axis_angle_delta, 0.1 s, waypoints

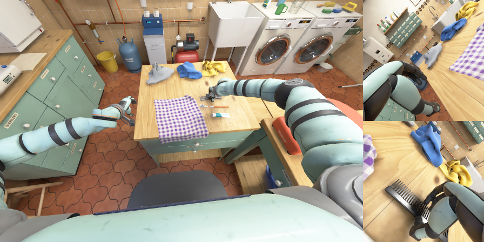R 632 -257 825, -1 0 -100, 100 0 -1, 18, tips 13 17 90, 14 59 91, 5 36 60. L 500 196 932, 33 -6 -94, -93 16 -34, 50, tips 13 -8 104, 18 -71 105, 3 -70 105. Base. Head -6 54. Camera 98 -7 1423, 53 -6 -85, -10 -100 1

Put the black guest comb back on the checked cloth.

right position: -0.1 0.2 1.0; rotation: -0.68 0.74 0.01 0.1; gripper: 0.3; thumb: 0.1 0.3 -0.1; index: 0.1 -0.4 -0.1; middle: 0.0 0.0 -0.3
left position: -0.1 0.0 0.0; rotation: -0.17 0.74 0.65 0.2; gripper: 5.0; thumb: 0.0 0.0 0.0; index: 0.0 0.0 0.0; middle: 0.0 0.0 0.0
base: 0.0 0.0 0.0
head: 0.1 -0.3
